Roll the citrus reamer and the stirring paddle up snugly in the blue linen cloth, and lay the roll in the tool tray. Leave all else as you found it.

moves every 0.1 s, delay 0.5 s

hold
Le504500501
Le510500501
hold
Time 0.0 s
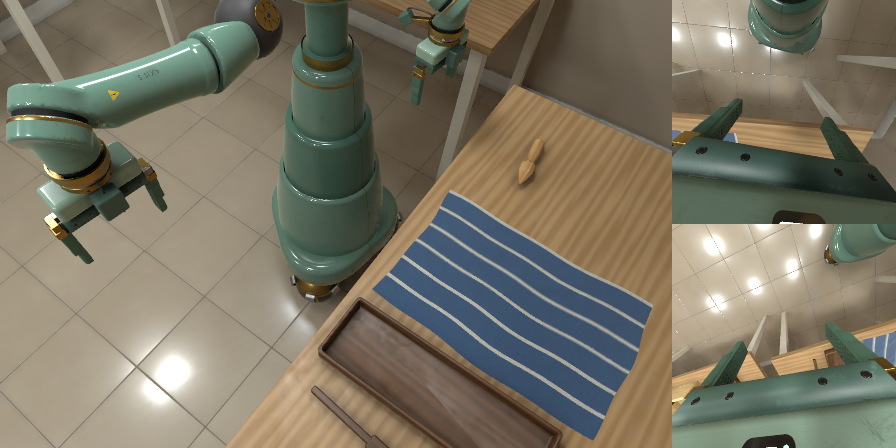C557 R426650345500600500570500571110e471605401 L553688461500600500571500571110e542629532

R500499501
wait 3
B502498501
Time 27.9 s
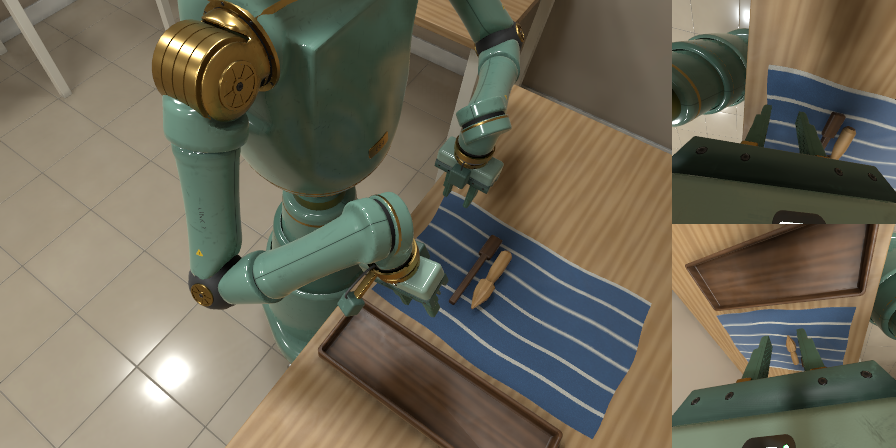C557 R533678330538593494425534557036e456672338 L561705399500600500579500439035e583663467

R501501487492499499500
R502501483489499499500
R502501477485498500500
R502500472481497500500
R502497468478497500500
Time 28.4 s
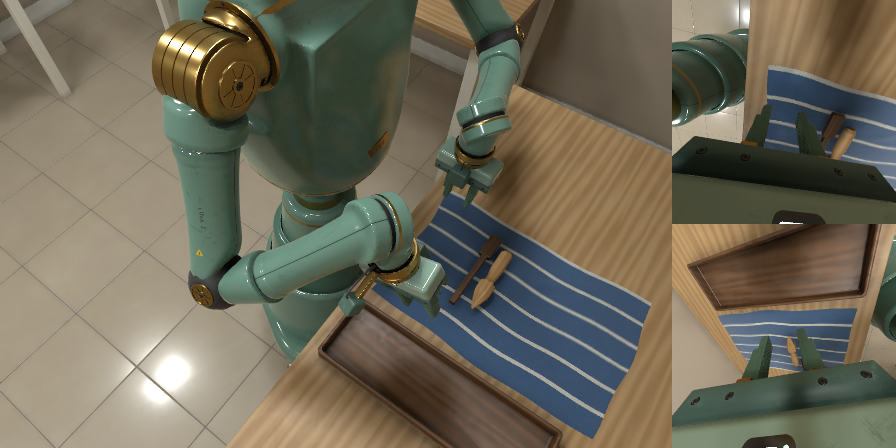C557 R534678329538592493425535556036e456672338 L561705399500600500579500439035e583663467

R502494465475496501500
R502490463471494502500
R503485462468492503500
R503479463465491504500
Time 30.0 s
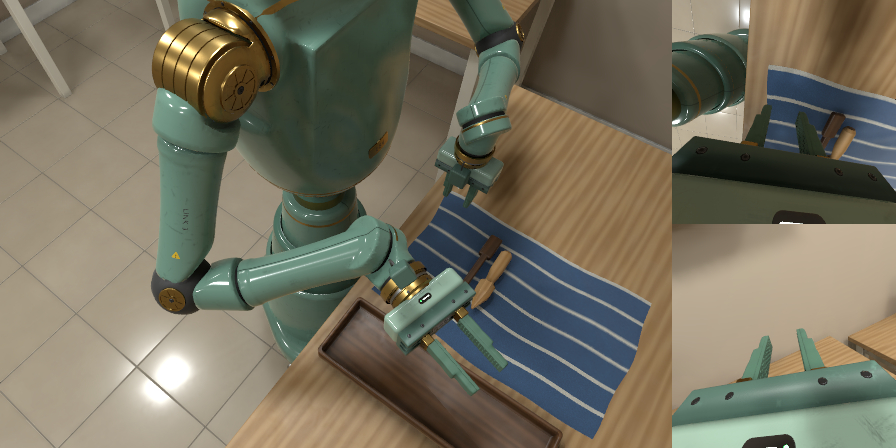C557 R548646294563497422422502437036e444668334 L561705399500600500579500439035e583663467

R519510575449474512500e505491485
R511521574450473511500
R503529570451473510500e508489485
R495536564452473510500e508489485
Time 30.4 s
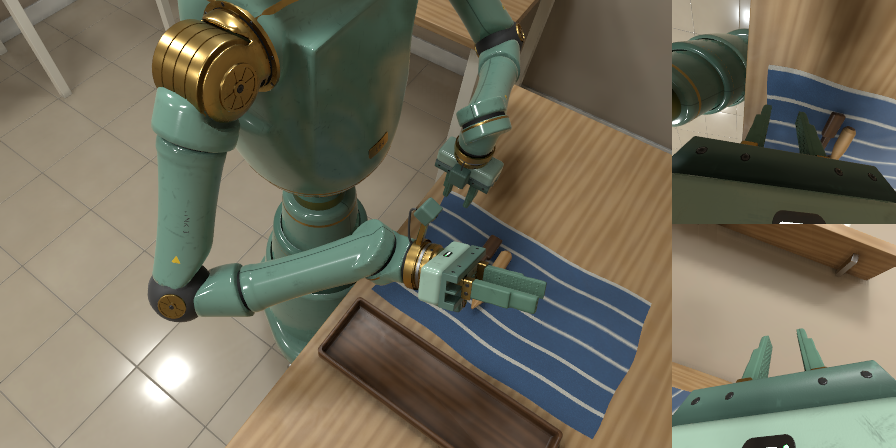C557 R563634317587468461450440438036e444665330 L561705399500600500579500439035e583663467

R487539557454472509500e509488485
R479542546456472508500e510487484
R473542535457471507500e510486483
R469542525459472507500e510486484
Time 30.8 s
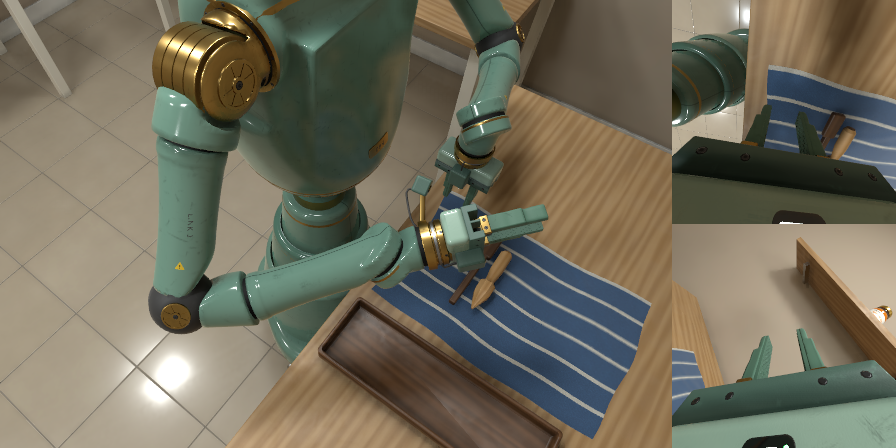C557 R570640347596476518479403484036e446662324 L561705399500600500579500439035e583663467

R467540514461473506500e510485485
R466538503462474506500e509485486
R466535493464475506500
R467532484466476505500e508486487
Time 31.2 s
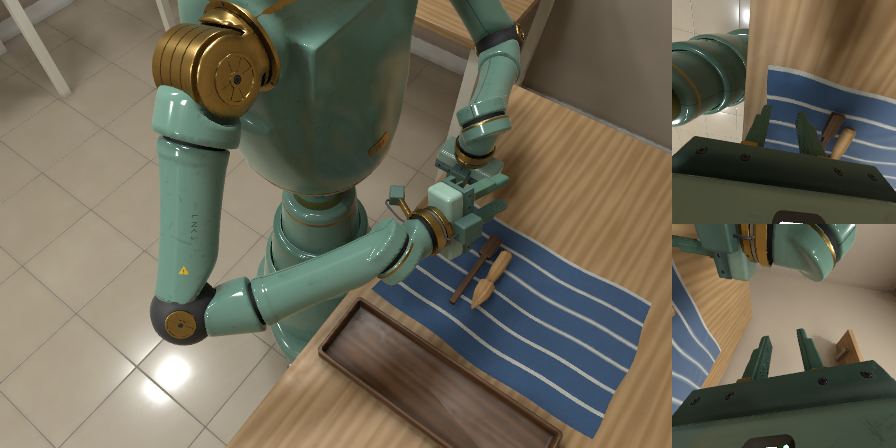C557 R564657369581513557485410542036e449658319 L561705399500600500579500439035e583663467

R470527478468477505500
R472523473470479506500e507489491
R475518470472481506500
R478514469474482505500e505490493
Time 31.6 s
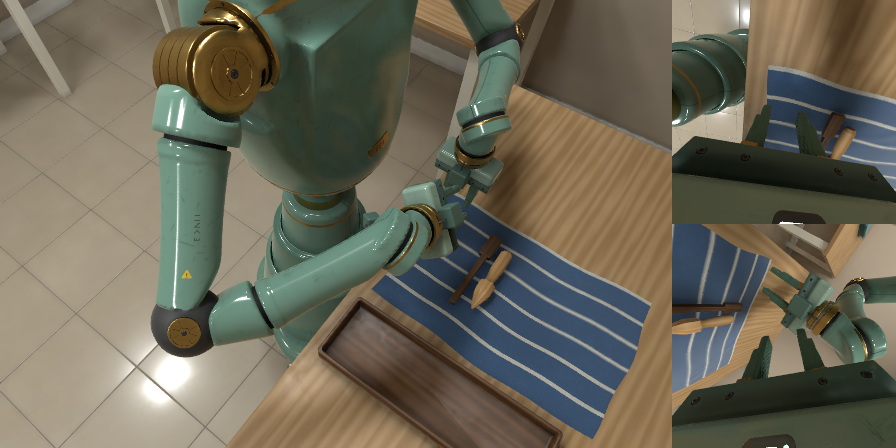C557 R550674373555554564469443576036e453652313 L561705399500600500579500439035e583663467

R481509468476484505500
R484506470478486504500e504492495
R488503472481488504500
R489501475484490504500
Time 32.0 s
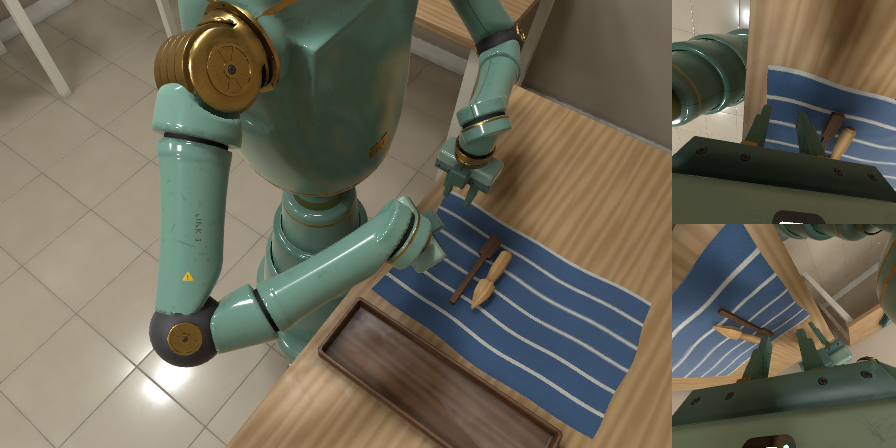C557 R538685364532583546447476581036e455647308 L562705399500600500579500439035e583663467

R491499478486491503500
R493499482488493503500e502498499
R496499487491495502500
R497499492495497501500
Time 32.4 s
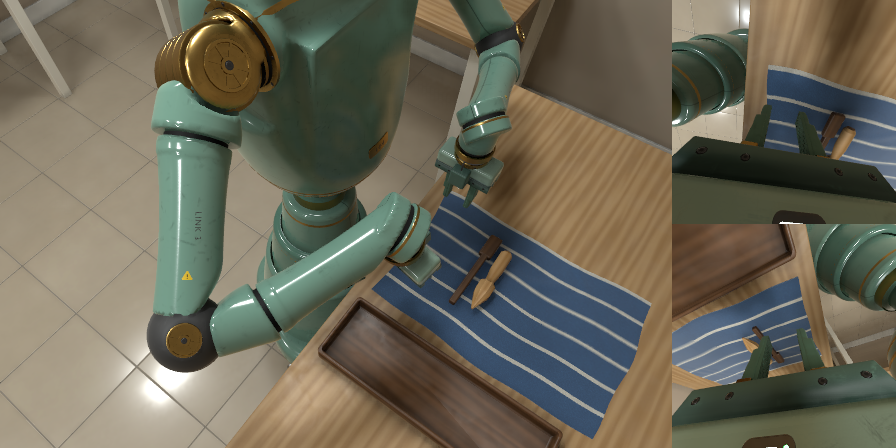C557 R531689351519596522430498572036e456642305 L561705399500600500579500439035e583663467

R498499496497498501500
hold
hold
R501501502
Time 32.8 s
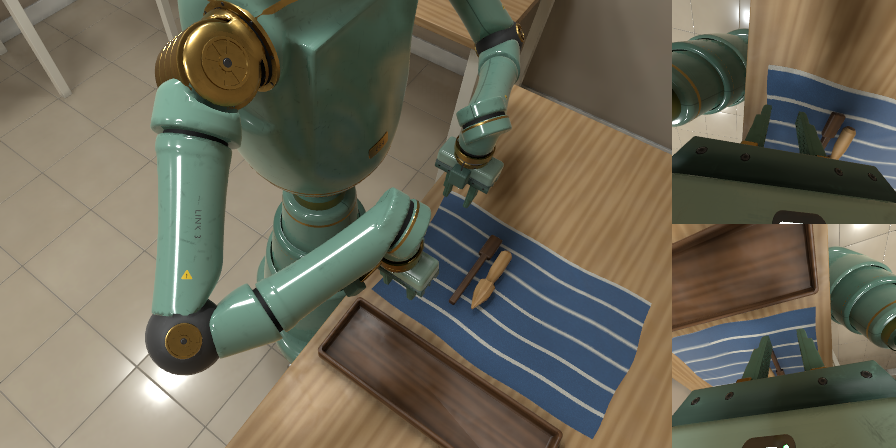C557 R527689342513599505422507562036e457640304 L561705399500600500579500439035e583663467

R501503504 L500501501
R501505507 L500502501
R502508510500500501500 L500503501500500500505
R503511514500500502500 L499504500
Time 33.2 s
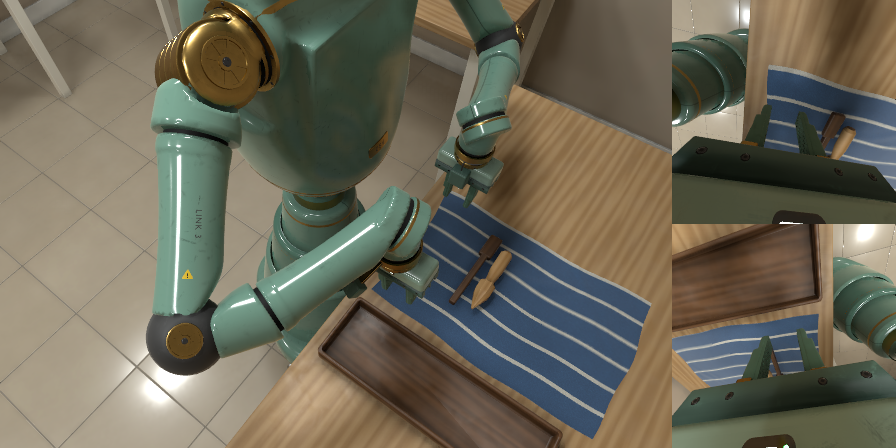C557 R527689340512599502420509560036e457639304 L561705399500600500579500439035e583663467

R504514517500500502504 L499506500
R504516519500500502500 L499507501500500500497
R504518520499500502500 L500507501e494505503
R503519519499500502500 L500507501
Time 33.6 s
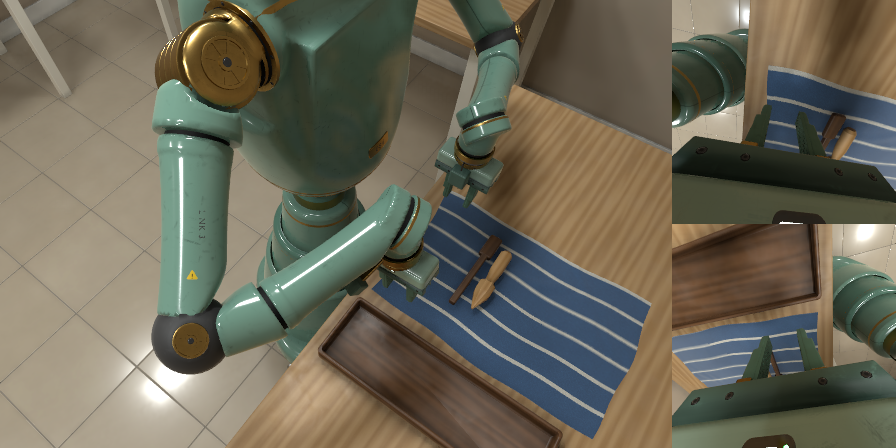C557 R527691342512599502421509560036e458641304 L561706399500600500579500439035e583663467

R503519517500500502500 L499508500
R502519515500500502500 L499508500
R501519514500500503500 L499509500
R501519511 L499509501500500500505
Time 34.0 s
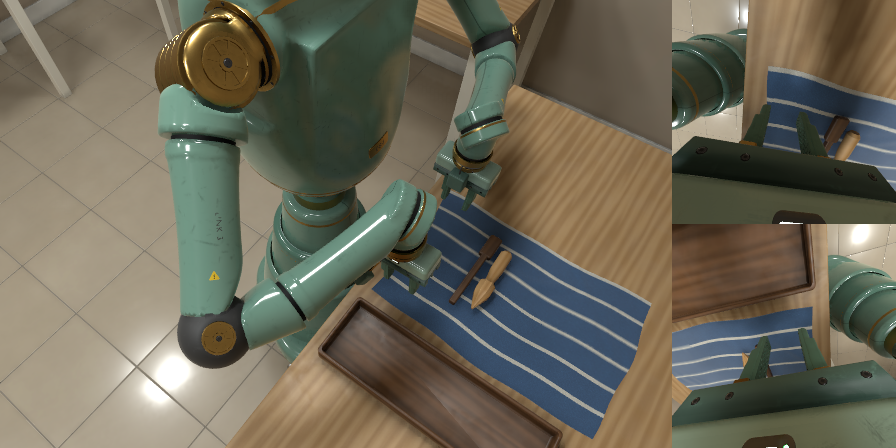C557 R529697349509600501420506560040e464646308 L561708399500600500579500439037e582664468

R501519509500500502500 L499508501
R501517506499500502500 L499507500500500500497
R501514504499500502500 L500506500
R500512503 L500505500
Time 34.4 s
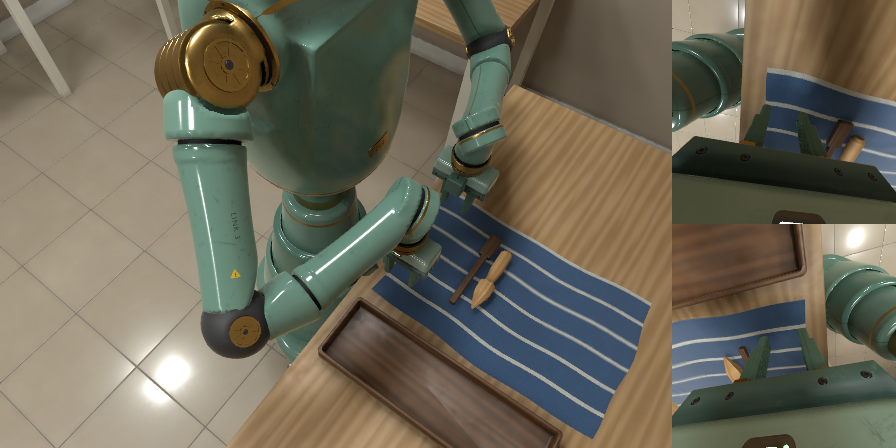C557 R530705356505600501420504560040e469652313 L561712399500600500579500439037e579666469

R500510502500500501500 L500503500
R499506501 L499502500
R499503500
R500501500
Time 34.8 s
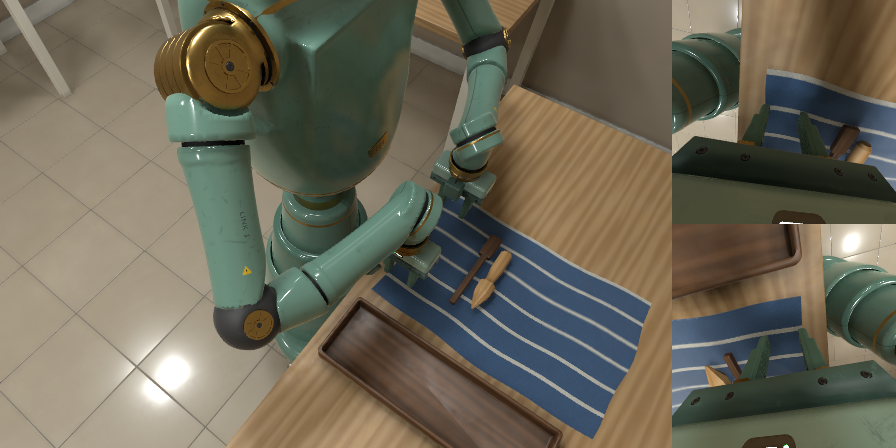C557 R531713359502600500420501560040e471656317 L561715399500600500579500439039e578667470

L500500501
hold
hold
R500501499 L500501500
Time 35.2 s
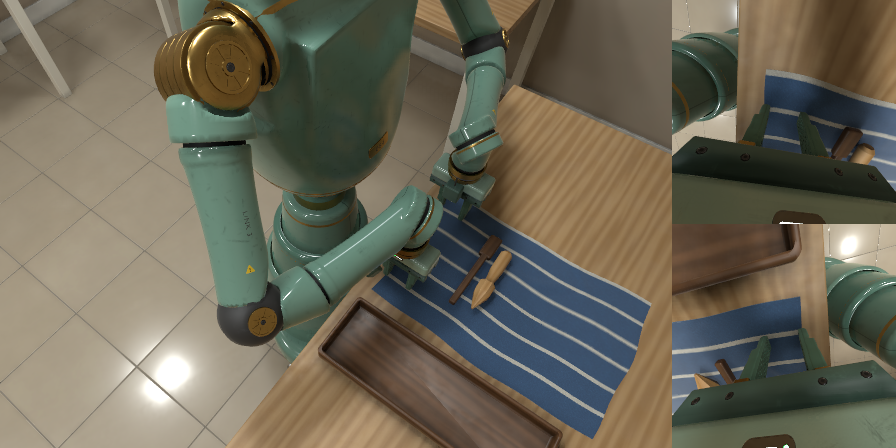C557 R531717360500600500420500560040e472658319 L561717399500600500579500439039e577667470

R501503499 L500503500
R502503499 L499503500
R502503499 L499503500
hold
hold
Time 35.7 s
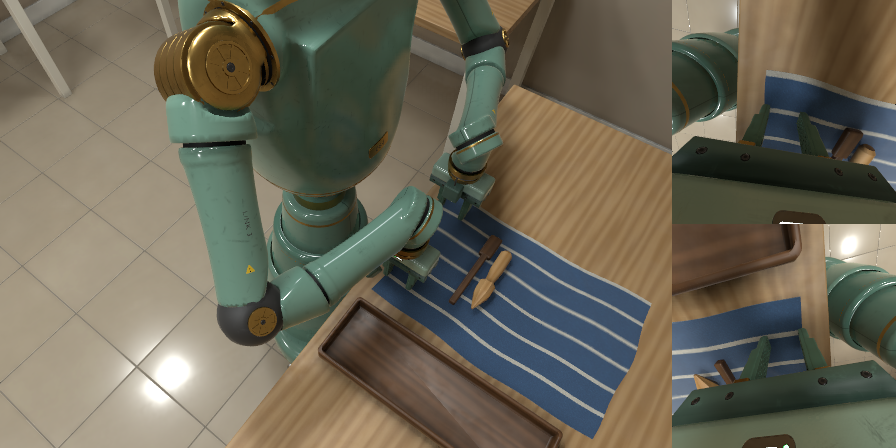C557 R531717360500600500420500560040e472658319 L561717400500600500579500439039e577667470

R500500500
hold
hold
R500502500 L500502500
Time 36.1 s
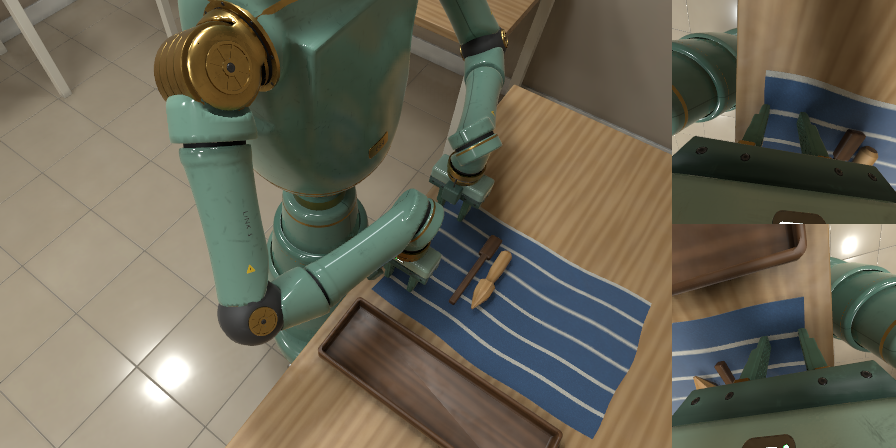C557 R531718360500600500420500560040e472658319 L561718400500600500579500439039e577667470

R500504500 L500503500
L500504500
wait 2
R500503500 L500503500
R500502500500500500495 L500502500500500500495
R500502499 L501502500
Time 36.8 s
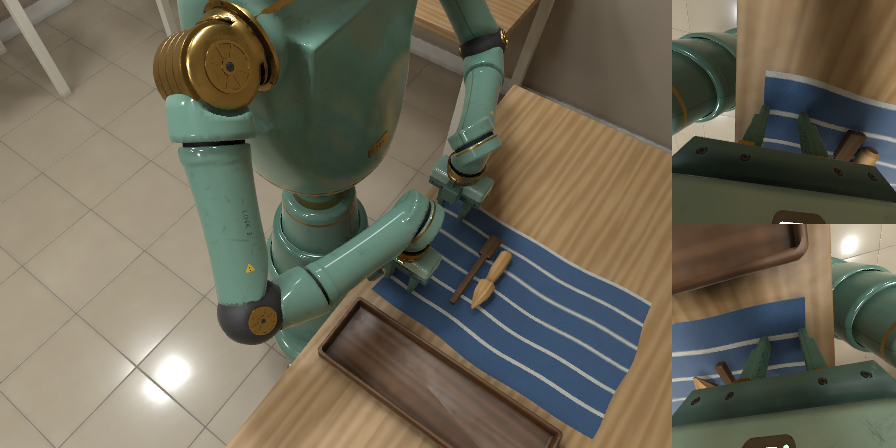C557 R531719360500600500420500560040e472658319 L561718400500600500579500439039e577667470

R501502499500500500495 L502502499500500500495
R501502499 L502502499500500500496
R502502499500500500495 L502502499500500500495
R502502498 L502502499500500500495
R502502498500500500496 L502502499500500500495
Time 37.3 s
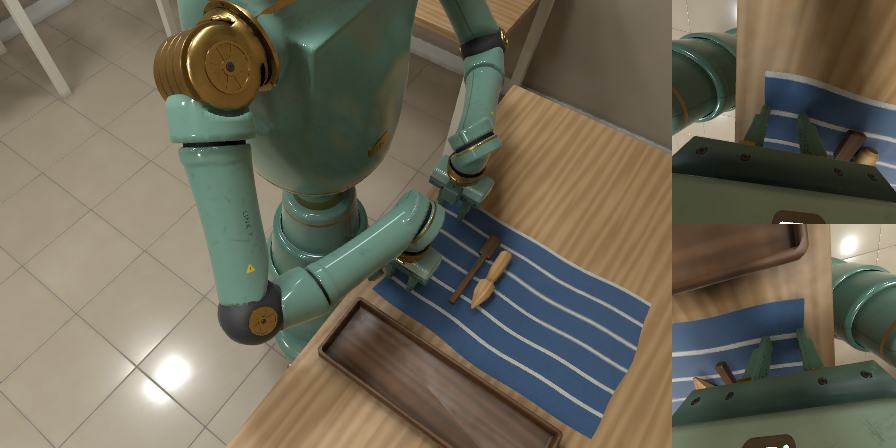C557 R532719360500600500420500560035e472658319 L561718399500600500579500439034e577667470

hold
R501502498499500500495 L502502499500500499495
R502502498
R502502498500500500496 L502502499500500500495
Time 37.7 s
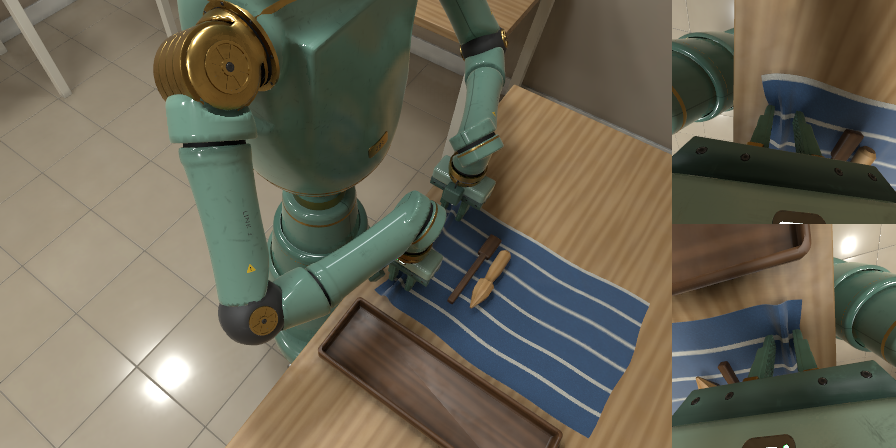C557 R532719359500600501420500560025e472658319 L561718399499600500579501439025e577667470

L502502499
R501502498500500500496 L503502499500499500496
R502502498
R502502498499500500497 L502502499500500500497
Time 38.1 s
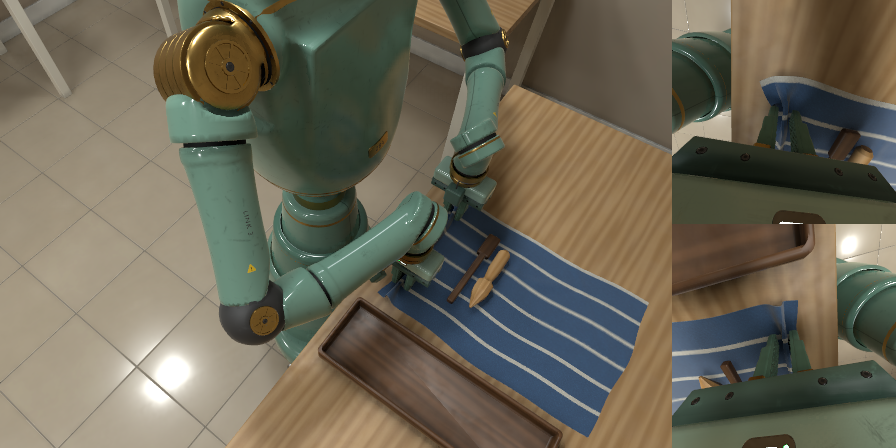C557 R533719359500600500420500560017e472658319 L562718399500600500579500439017e577667470

L502502499
R501502498500500500497 L502502499
L503502499
R501502498 L503502499500500499497
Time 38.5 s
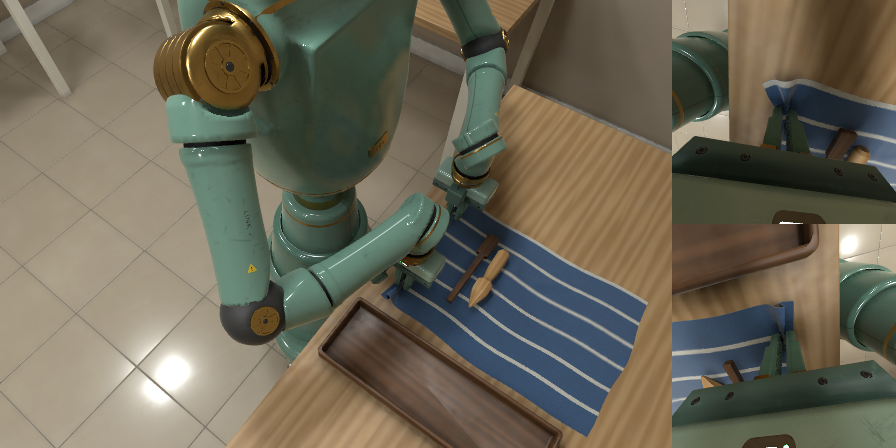C557 R533719358500600501420500560008e473658319 L563718398499600500579500439008e577667469

R501502498499500500504
hold
hold
R500502499500500500500
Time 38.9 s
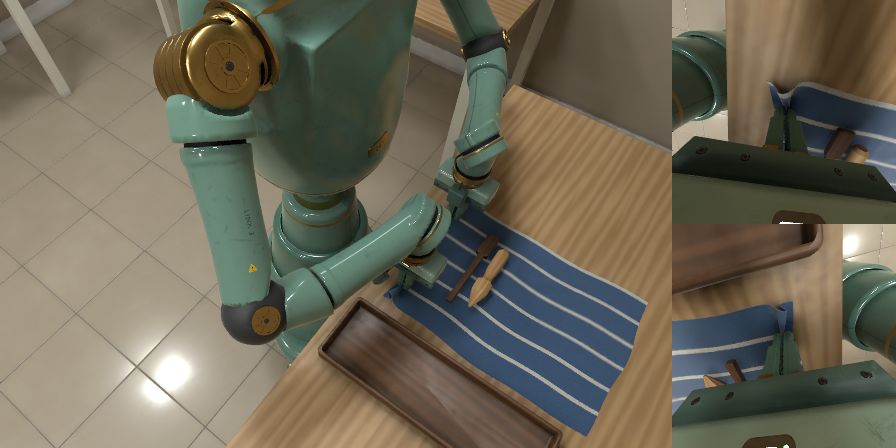C557 R534719358500600500420500560002e473658319 L563718398499600500579501439004e578667469

L501503500501500500504
hold
hold
hold
hold
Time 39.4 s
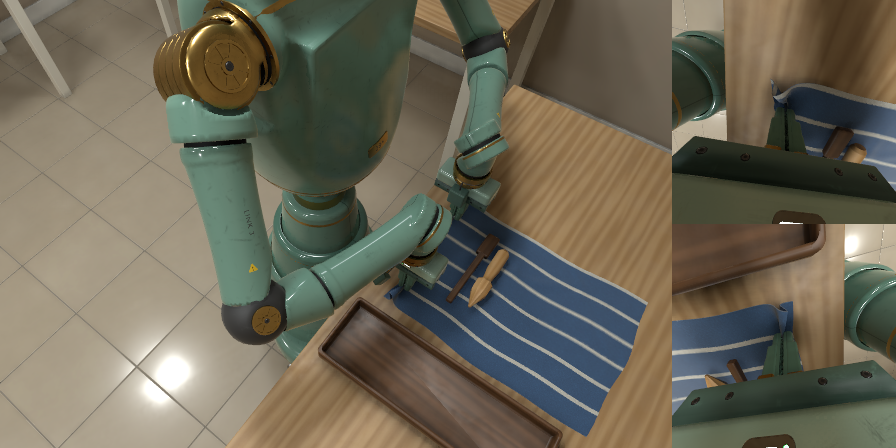C557 R534719358500600500420500560002e473658319 L563718397499600499579500439002e578667469

L502503501
R500500499 L502502501
R501498499 L502499500
R501495499 L502497500500500499500
R501492499 L502494500
R501490499 L502491500
R502489498 L503489499
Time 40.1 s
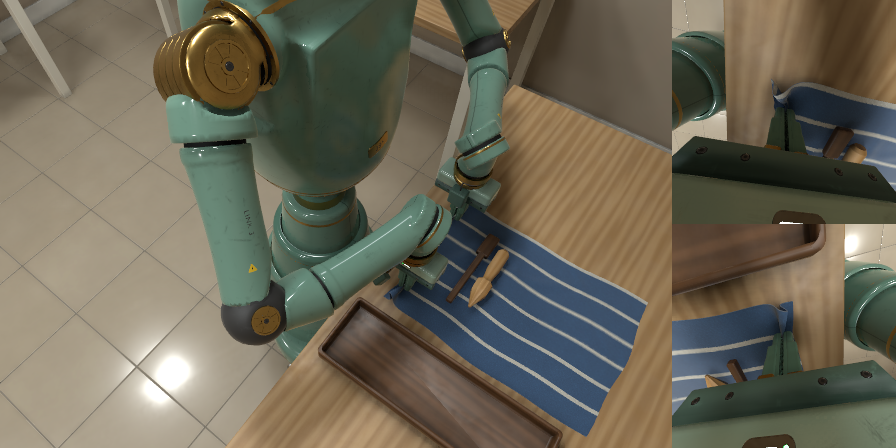C557 R534718358500600500420500560002e473658319 L563718397499600500579501439002e578667468

R503488497 L504488498501500501500e503498496
R504487496501500501500 L506487496
R505487496501500502500e506495497 L507487495501500501500
R506487495501500503500 L508488495502500502500
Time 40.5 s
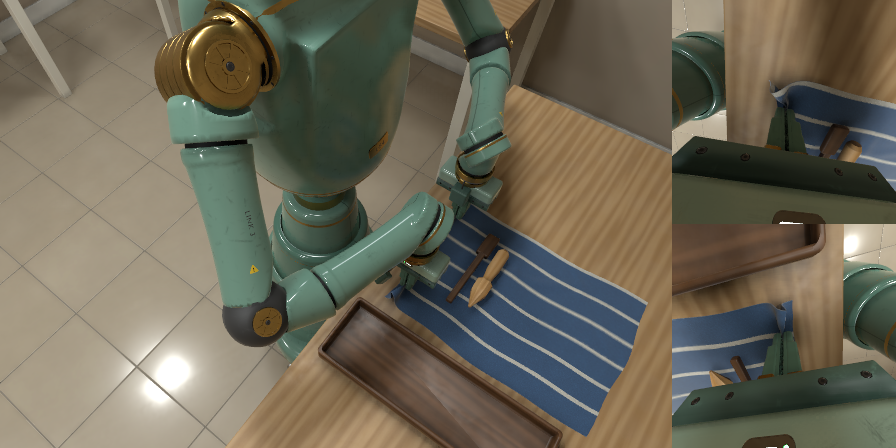C557 R535716357500600500420500560002e474657318 L564716397500600500579500439002e579666468

R507488495501500503500 L508489494502500502500
R508489493502500503500 L508490494502500502500
R508491493 L509490493502500502500
R509491492502500502500 L509490493502500502500
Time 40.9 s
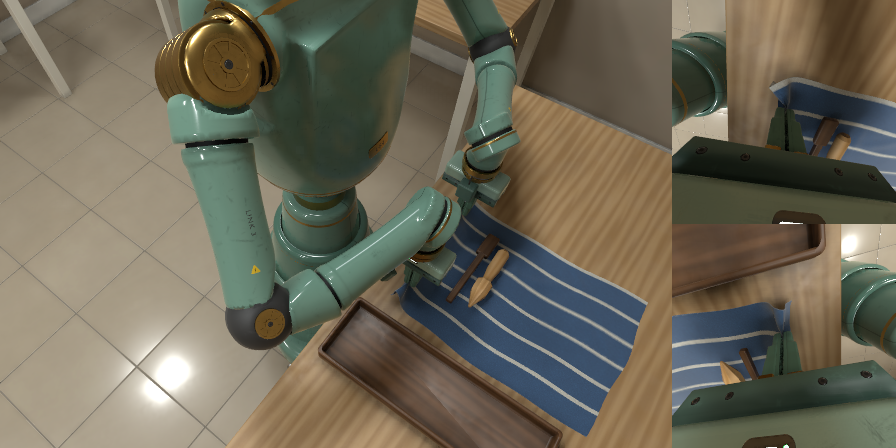C557 R536711356500600501420499560002e475655316 L566711396499600500579501439002e580665467

R509492492502500503500 L509491493502500503500
R510493492502500503500 L510493493502500503500
R510494492501500503500 L511494492502500503500
R510495492502500503500 L511495492502500502500
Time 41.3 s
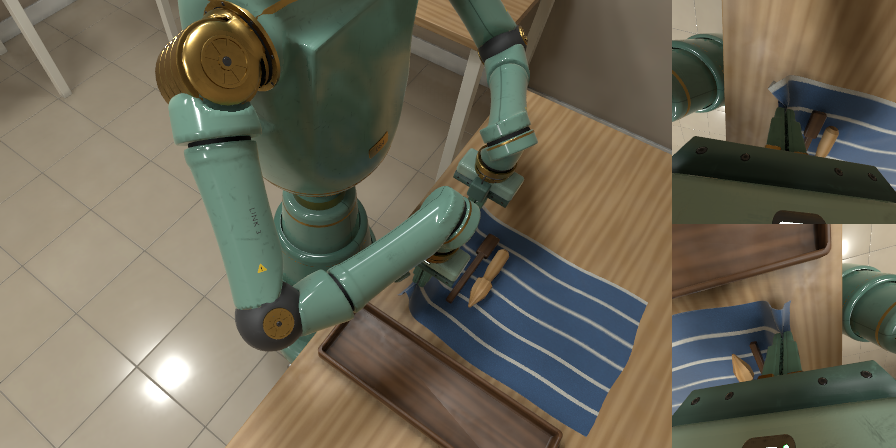C557 R539706353496600503420495560002e479652315 L569706393495600503579505439002e584662463

R511497492502500502500 L511496492502500502500
R511498491502500502500 L511498492502500503500
R511499491502500503500 L512498492502500503500
R511500492502500503500 L512500492502500503500
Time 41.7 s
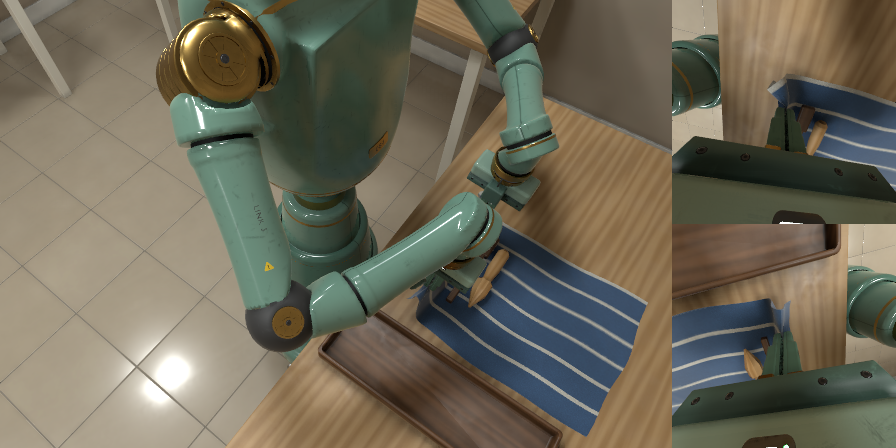C557 R544703350492599507420490560002e483649314 L573703390491599506579510439002e587659458

R511501492502500503500 L511501492502500503500
R511503492502500503500 L511503492503500503500e497499488
R511503492502500503500 L511503492503500503500
R510504492502500503500 L510504492502500503500
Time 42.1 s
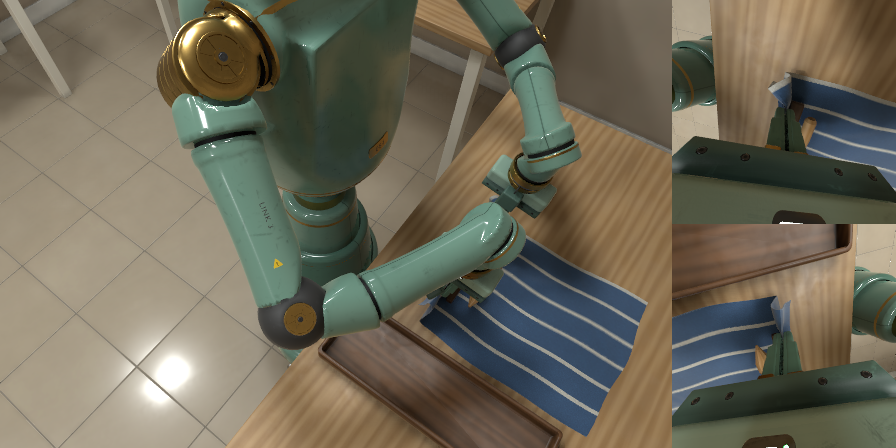C557 R548702347488599510421485559002e487647314 L578702386487599509578516439002e589656454

R510504492502500503500 L510504493502500502500
R510505493502500503500 L510506493502500502500
R510506492502500503500 L511506493502500503500
R509507493502500503500 L510507493502500503500
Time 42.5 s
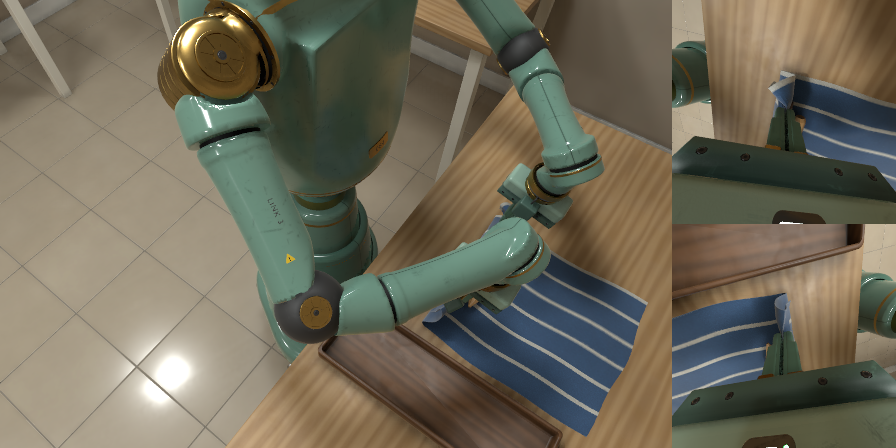C557 R553703343483598513422479559002e492646315 L583703382482598513577522440002e589654449

R509508493502500503500 L509508493502500502500
R508509494501500502500 L508509494502500501500
R506509495501500501500 L507509495501500501500
R505508496500500501500 L506509497501500501500
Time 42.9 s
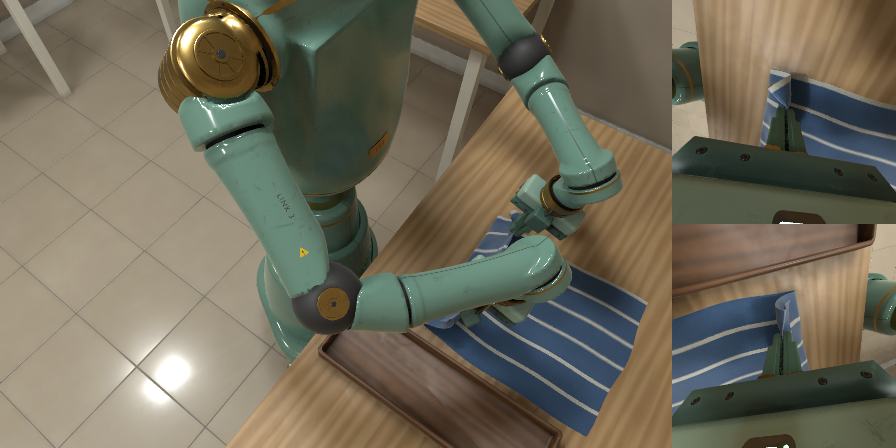C557 R557705340479596517423473558002e498645318 L587705379478596516576527441002e588653443

R503508497500500501500 L504508497501500501500
R503506498500500501500 L504506498
R502505498 L502505499500500500500
R501503499 L502503500
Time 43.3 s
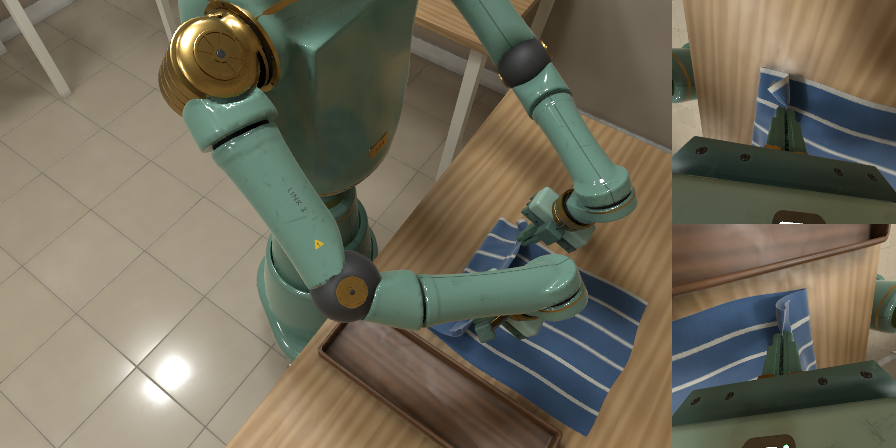C557 R561709337475595520424468557002e503645322 L591708376474595519575532442002e586651436

R500502500500500500500 L501502500
hold
L500500500501500500500
hold
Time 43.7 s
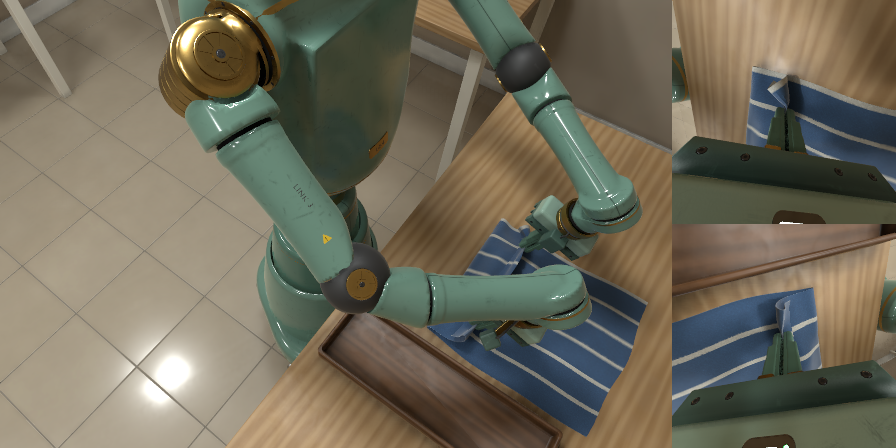C557 R563712336473594521425466557002e506645325 L593712375473594520574534442002e584650432

hold
L500499501
hold
R500501499 L500501500
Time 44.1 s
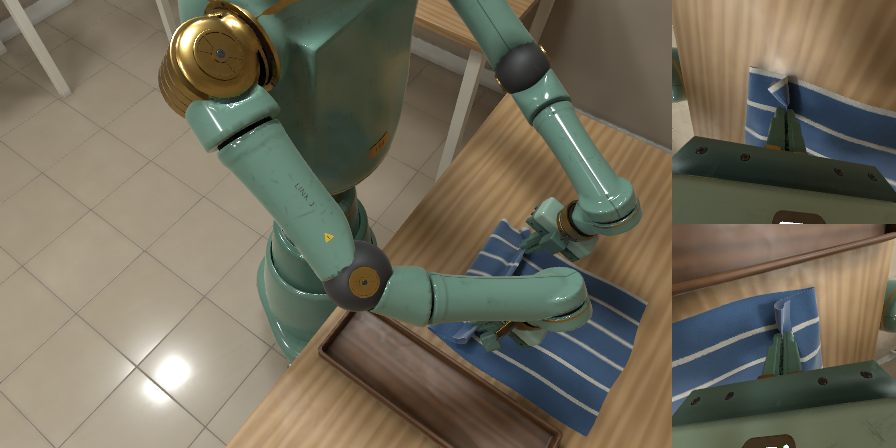C557 R563713336473594521425466557002e507646326 L593713375473594520574534442002e584650431

R500504499 L500504500
R500506499 L501506500
R500507500 L501507500
R500506500 L501506500
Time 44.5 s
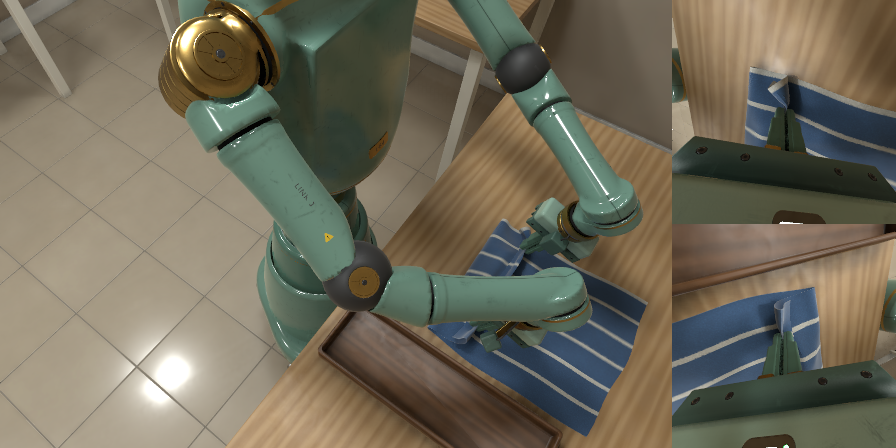C557 R563713336473594521425466557002e507646326 L593712375473594521574534442002e584650431

R500504500
L500502501
hold
hold
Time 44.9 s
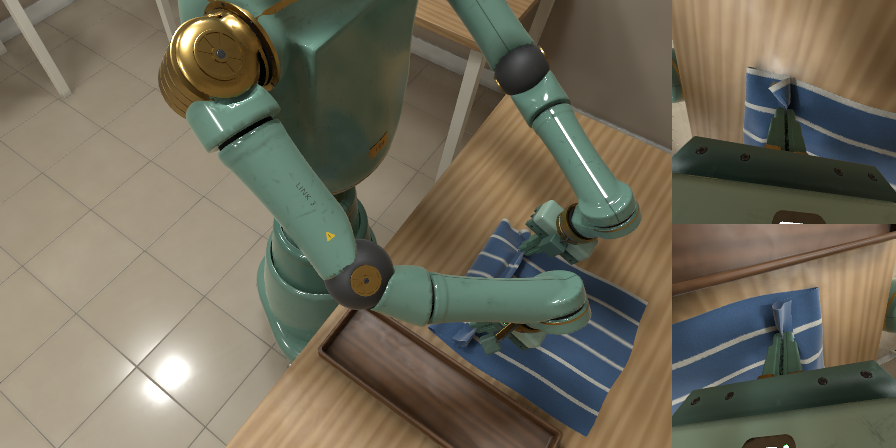C557 R563715335473594521425466557002e508646327 L594714375473594521574535443002e583650430

L500499500500500500500
hold
R500500499500500500514 L501499500500500500514
R502500498499500499500 L502500499499500499500
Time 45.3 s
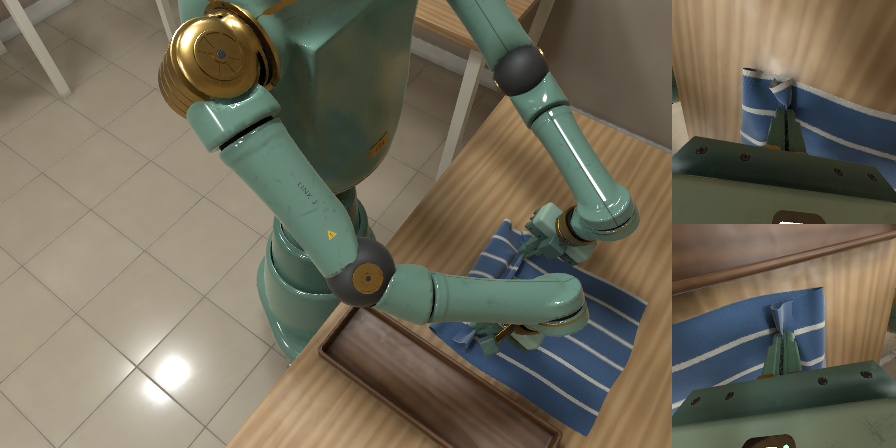C557 R564716335473594521425466557002e508646328 L594716375473594521574534443002e582650429

R503499498498500498516 L503500498498500498522
R505498498498500497500 L504499497498500497500
R505498497498500497500 L504498496497500497500
R504497497499500497500 L503497497
R504495499500500497500 L502495497497500499500
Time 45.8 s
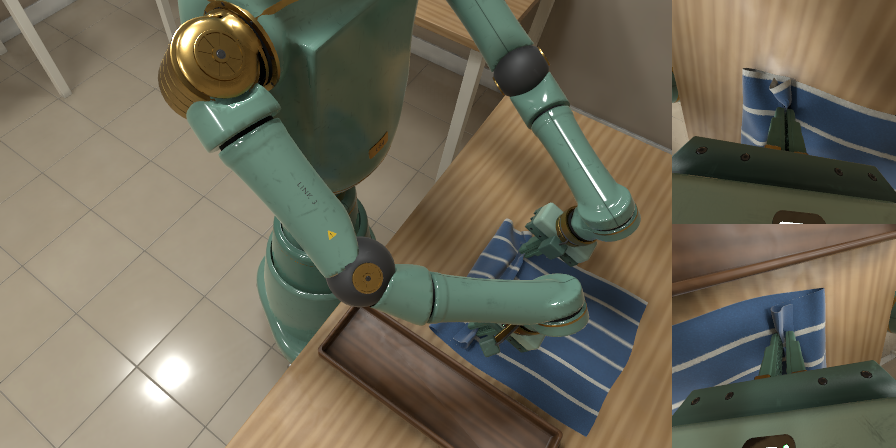C557 R564716335473594521425466557016e508646328 L594716374473594521574534443002e582649429

R505493499501500496500 L503492496495499500500
R507490500502501494500 L503490495493499500500
R508488502502501492500 L503488495492499499500
R507487506502501491509 L500487495492499499509
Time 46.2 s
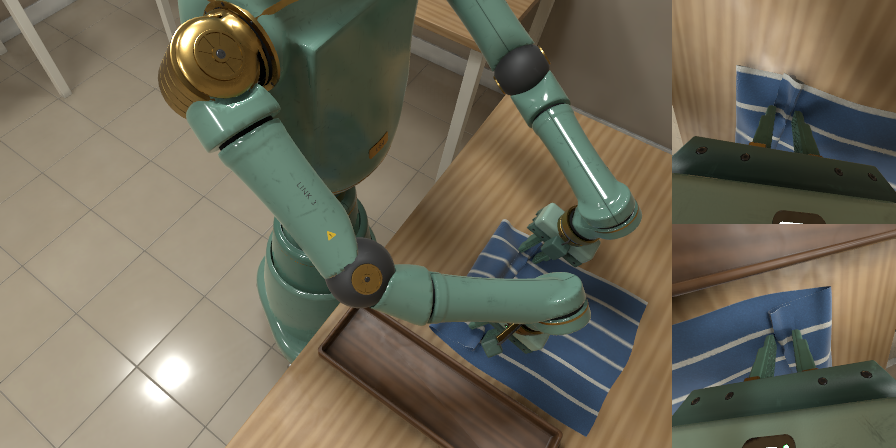C557 R566716334477596518424471558024e508646327 L596716373476596517575529441024e583650430

R506487509502501491500 L497487497492499500500
R504487512502501491508 L494488498491500500508
R503488514502500492500 L492488500491500499500
R501489516502500492509 L490489502491499499509
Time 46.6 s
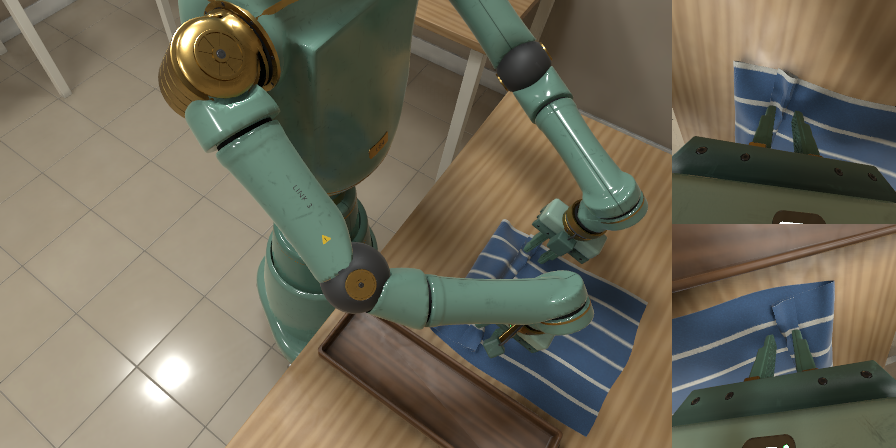C557 R568712333484597520422476558024e506646325 L597712371477597509576524440024e585650433

R500489517502501491500e485509498 L489489503491499500500
R499490518502501491508 L488491503491499500508
R498492519502501491500 L486492504491500500500
R497493519503501491509 L486493505491500500509
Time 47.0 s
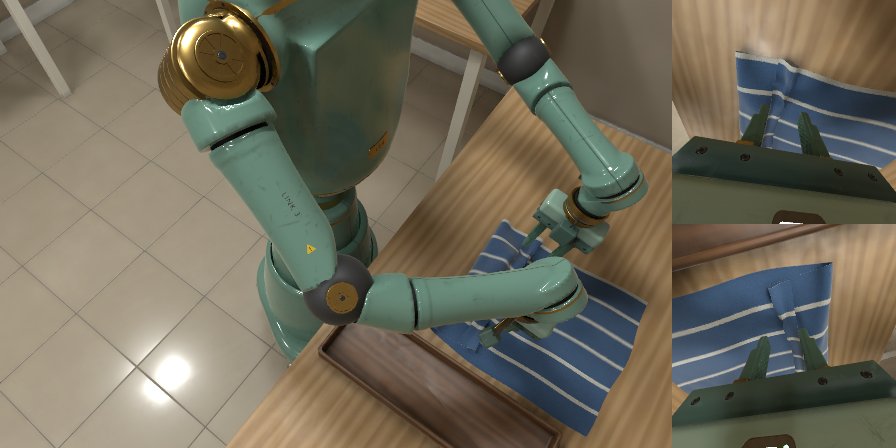C557 R571707337497598522420485558041e501647322 L596707370478597497577516438041e587653440

R496494519503500492500 L486493505491499500500
R495496518502500492508 L486495505492499500508e491512519
R495497517502501491500 L486497505492499500500
R495498514502501492500 L487498505492500500500
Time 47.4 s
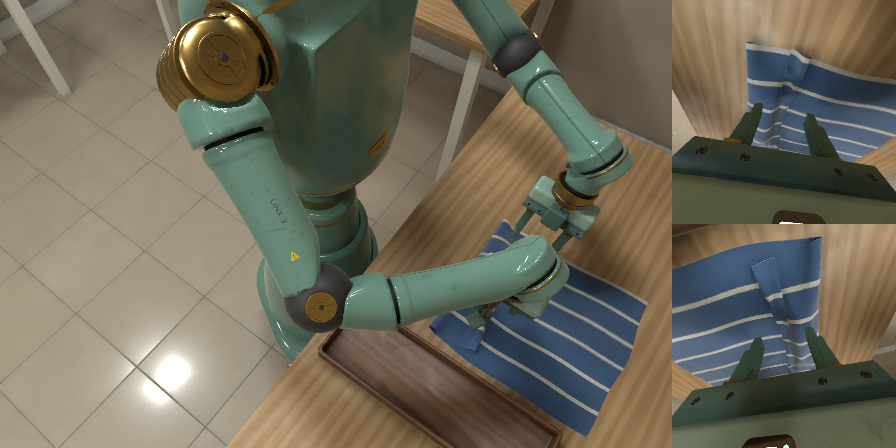C557 R571703344510597524419494559058e495650320 L591703371479596484578506438058e587656449

R495499510502500493500 L490500504493500499500
R496500507501500495500 L494501503494500500500
R497501505501500496500 L496501502496500500500
L498500502
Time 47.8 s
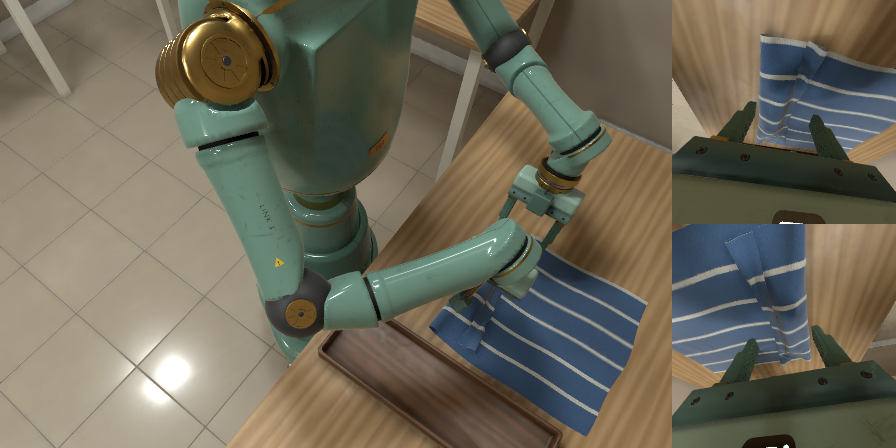C557 R569701352522594527419502559075e488654320 L585700373480594472579498438075e584661458

hold
hold
hold
R500501500500500500517 L499502499500500500517
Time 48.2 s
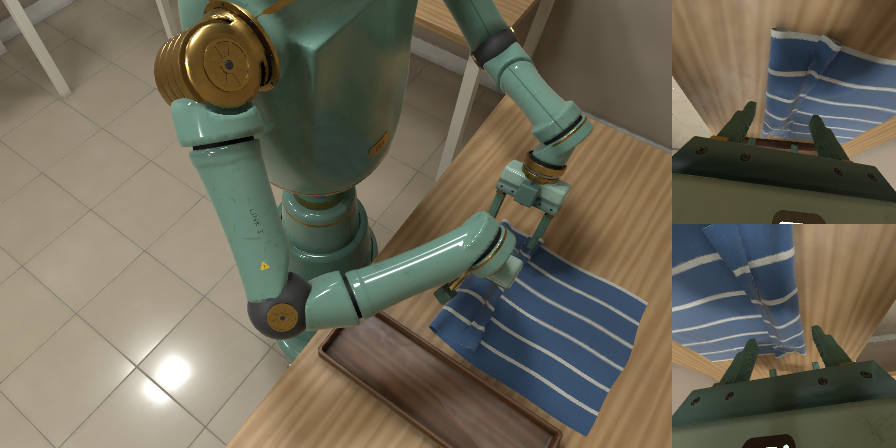C557 R568700356531591529420508560075e482657321 L582700374480591462579492439075e581665465

R500504500 L499504498500500501500
R501508500501500501500 L499508498
R502512500501500502500 L499512497501500501500
R502516500501500502500 L499516495502500502500
R503519499502500502500 L499519493502500503500
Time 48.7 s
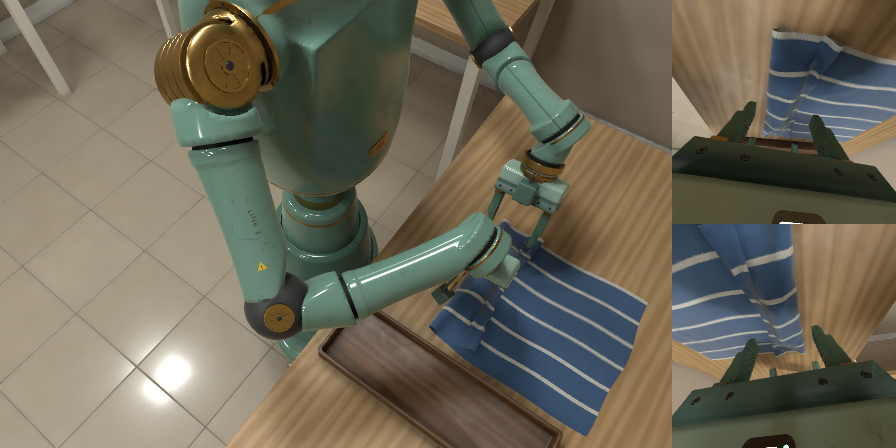C557 R567701356532590529420509560075e481658321 L582700375480590462579491439075e580665466

R503520499502500502500 L499520493
R503519499502500503500 L498519493501499502500
R503516500 L499516495502499502500
R503513500501500501500 L499513495502500502500
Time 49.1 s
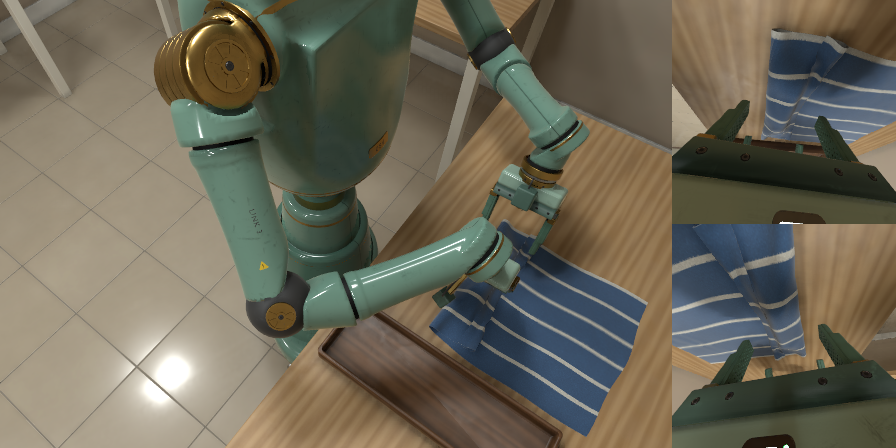C557 R568704356531590530420507560092e481658322 L581704374479590462579493439092e579666465

R501510499501501501500 L500509497
R500506500500501501497 L499505498500500500497
L498502500
R498500501500500500497 L498501502500500500497
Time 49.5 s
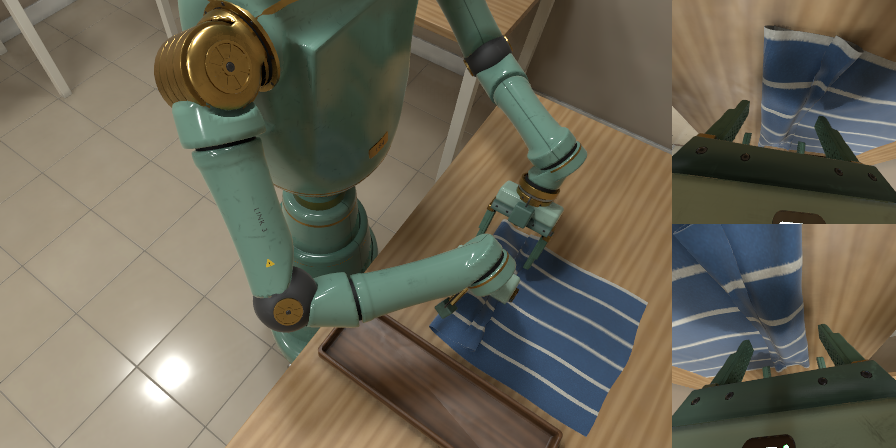C557 R569712356527591533420502560092e483660325 L581712371476590465579497439092e577667461

R498500501500500500497 L498500502
R498500502500500500497 L497499502500500500497
R498499502500500500497 L497500502
R497499502500500500497 L497500503500500500497
